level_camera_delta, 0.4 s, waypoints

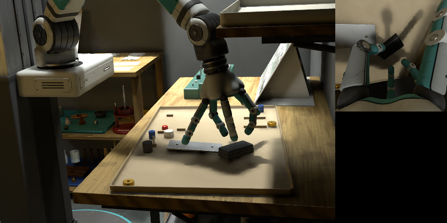R 136 375 1060, 21 97 -14, 49 -23 -84, 55, tips 0 -36 146, 113 -37 129, 21 29 146, -21 29 147, -113 -37 129. Base. Camera 438, -2 29 96, 100 6 0

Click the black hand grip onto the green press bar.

R505539497504499518501t500500500i500500500m500500500r499501500l500500499 B500500500
